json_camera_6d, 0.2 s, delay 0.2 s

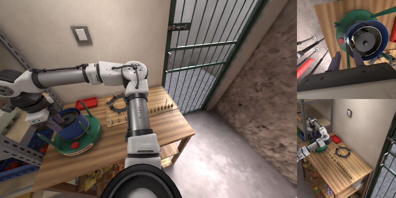R -401 115 445, 1 72 69, -40 -64 66, 37. Base. Camera 615, 0 -73 -68
{"arm": {"position": [-0.401, 0.115, 0.445], "rotation": [-0.917, 0.282, -0.282, -0.399, -0.635, 0.661], "gripper": 0.037}, "base": [0.000, 0.000, 0.000]}

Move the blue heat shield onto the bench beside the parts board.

{"arm": {"position": [-0.403, 0.118, 0.443], "rotation": [-0.919, 0.276, -0.283, -0.395, -0.636, 0.663], "gripper": 0.014}, "base": [0.000, 0.000, 0.000]}
